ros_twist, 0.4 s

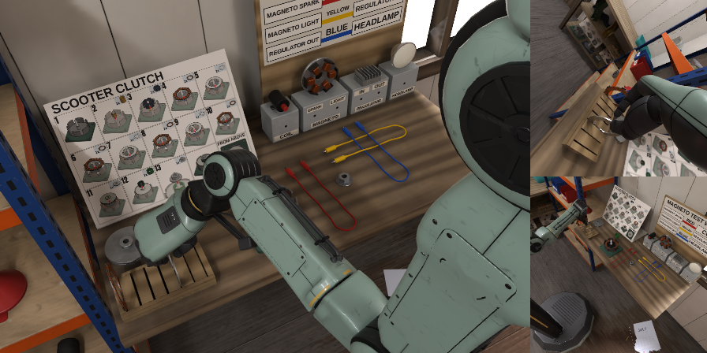R 560 90 126, 36 -9 -93, 26 97 0, 1, tips 19 42 148, 22 71 150, 8 53 89, -13 48 79. Camera 29 248 856, 56 -41 -72, -64 -76 -6

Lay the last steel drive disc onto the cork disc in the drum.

twist: {linear: {x: -0.001, y: -0.001, z: -0.012}, angular: {x: 0.00, y: 0.00, z: 0.02}}
gripper: {position: 0.001}
thumb: {thumb_x: 0.000, thumb_y: 0.000, thumb_z: 0.000}
index: {index_x: 0.000, index_y: 0.000, index_z: 0.000}
middle: {middle_x: 0.000, middle_y: 0.000, middle_z: 0.000}
ring: {ring_x: 0.000, ring_y: 0.000, ring_z: 0.000}
